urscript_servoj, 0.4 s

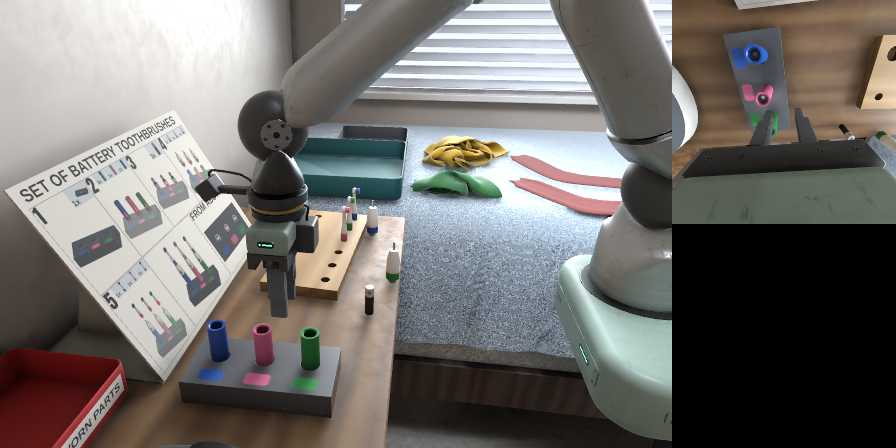R joints -20 31 0 97 0 52 21, 541 186 110, 0 0 -100, 0 -100 0, 30. Torso joints 469. Base. Camera 386 698 467, 15 -89 -43, -99 -16 -1
servoj([-0.3495, 0.5392, 0.0069, 1.6980, -0.0042, 0.9005, 0.3581])
rq_move(184)
set_torso([0.469])
set_base([0.000, 0.000, 0.0000])

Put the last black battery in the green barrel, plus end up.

servoj([-0.2379, 0.3827, -0.0066, 1.9874, 0.0040, 0.7705, 0.2296])
